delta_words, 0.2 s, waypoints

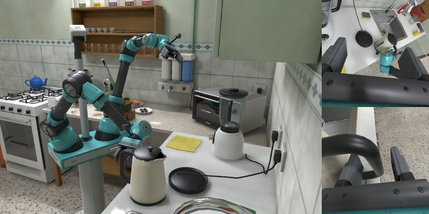R -161 530 911, -36 34 -87, -93 -4 37, 52. L 70 138 1350, 35 37 -86, -79 -38 -48, 94. Camera 667, 0 31 95, 100 -1 0

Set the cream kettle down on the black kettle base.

R left 7 down 7 near 18 tipaway 0 L right 0
